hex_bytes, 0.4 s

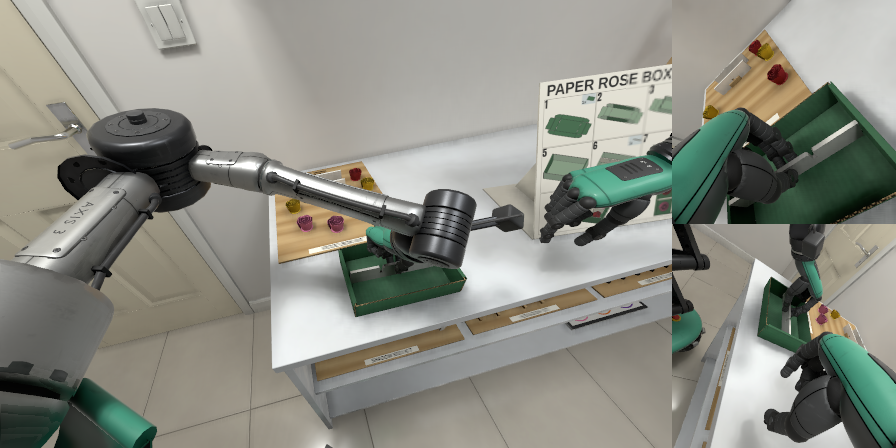R 340 315 270, -14 99 1, -99 -14 8, 25, tips 14 19 125, 15 75 125, 7 43 74, -10 40 66, -22 40 59. L 78 372 283, -3 100 1, 20 2 -98, 3, tips 15 -37 124, 24 -55 126, 6 -55 125, -10 -41 63, -21 -39 57. Base. Head 23 29. Camera 1191, -7 68 73, 100 10 0

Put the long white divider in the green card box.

800800800800800800BC4800800800800800800800800800800800800800800800800807845800800800FF480080080080080080080080080080180E808800800800800800800800800
